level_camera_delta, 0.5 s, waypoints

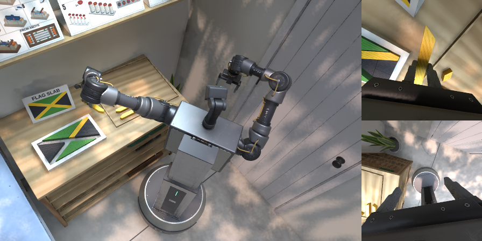R 517 1300 1095, 0 100 0, 93 0 -36, 110. L -293 1482 990, 0 100 0, 53 -1 85, 25. Base. Camera 1574, 15 84 53, 98 -17 0

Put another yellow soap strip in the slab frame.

R500500500500500500500 L482502343499431500495 B500500500
